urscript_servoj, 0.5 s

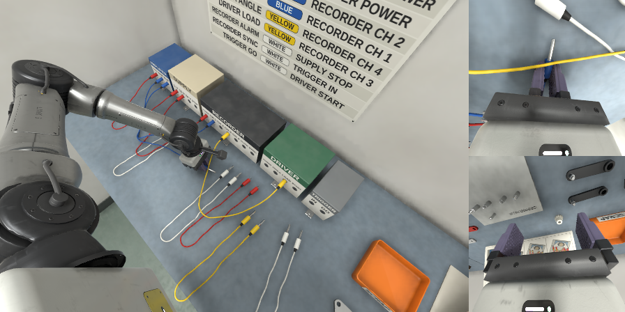R joints 8 83 -23 122 76 -81 35, 356 -446 957, 0 0 -100, 0 100 0, 94. L joints 35 80 -74 122 -116 52 -22, 323 370 837, 8 -19 -98, -93 -37 0, 13. Torso joints 381. Base. Head 50 62. Camera 202 49 1511, 30 36 -88, 77 -64 0
servoj([0.1413, 1.4568, -0.4041, 2.1337, 1.3324, -1.4133, 0.6115]) # right
rq_move(0) # right
servoj([0.6026, 1.3962, -1.2894, 2.1379, -2.0160, 0.9104, -0.3872]) # left
rq_move(221) # left
set_torso([0.381])
set_base([0.000, 0.000, 0.0000])
set_head([0.8713, 1.0807])

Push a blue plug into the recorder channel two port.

servoj([0.5956, 1.4360, -1.2883, 2.1376, -1.9859, 0.8850, -0.4267]) # left
rq_move(255) # left
set_base([0.000, 0.000, 0.0002])
